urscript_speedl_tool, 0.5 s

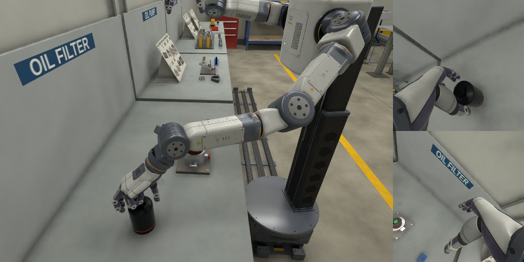R -41 84 938, 0 100 0, -100 0 -9, 96, tips 15 -12 123, 21 106 124, 4 106 125, -13 107 122, -28 104 102. L -162 516 443, 0 100 0, 96 0 30, 80, tips 15 0 125, 24 -95 126, 6 -96 126, -9 -40 66, -21 -39 60. Base. Camera 618, 0 54 84, 100 1 0

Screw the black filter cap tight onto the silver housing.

speedl(in_tool([0.000, 0.000, 0.000, 0.00, 0.00, 0.00]), a=5) # right
rq_move(0) # right
set_thumb([0.000, 0.000, 0.000]) # right
set_index([0.000, 0.000, 0.000]) # right
set_middle([0.000, 0.000, 0.000]) # right
set_ring([0.000, 0.000, 0.000]) # right
set_little([0.000, 0.000, 0.000]) # right
speedl(in_tool([0.000, 0.000, 0.038, 0.00, 0.00, 0.00]), a=5) # left
rq_move(121) # left
set_thumb([0.000, -0.018, 0.000]) # left
set_index([-0.001, 0.024, 0.000]) # left
set_middle([0.000, 0.017, -0.001]) # left
set_ring([0.000, 0.000, 0.000]) # left
set_little([0.000, 0.000, 0.000]) # left
set_base([0.000, 0.000, 0.000])
